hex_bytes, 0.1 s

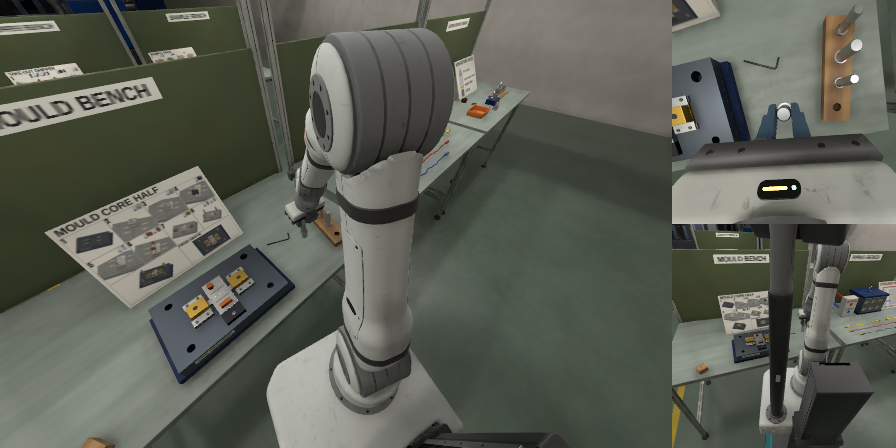R -112 538 516, -23 93 29, 78 -1 63, 19. Base. Head -29 47. Camera 714, 0 73 68, 100 0 0

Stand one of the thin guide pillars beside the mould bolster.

8406CE7E98297F2795FFF800800800800800
